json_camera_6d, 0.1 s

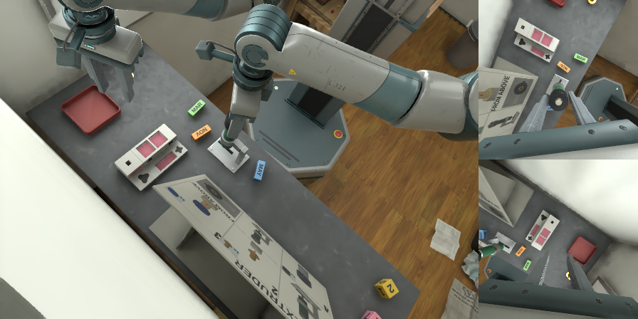R -253 -142 614, -18 36 92, -94 -34 -5, 44. L -10 -86 679, -18 36 92, 11 -92 38, 53. Camera 1543, 18 -36 -92
{"right": {"position": [-0.253, -0.142, 0.614], "rotation": [-0.289, 0.870, -0.399, -0.940, -0.336, -0.053], "gripper": 0.044}, "left": {"position": [-0.010, -0.086, 0.679], "rotation": [-0.978, -0.166, -0.125, 0.108, -0.919, 0.379], "gripper": 0.053}}

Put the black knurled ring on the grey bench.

{"right": {"position": [-0.253, -0.142, 0.614], "rotation": [-0.289, 0.870, -0.398, -0.940, -0.337, -0.053], "gripper": 0.044}, "left": {"position": [-0.010, -0.087, 0.679], "rotation": [-0.977, -0.169, -0.131, 0.108, -0.920, 0.378], "gripper": 0.013}}
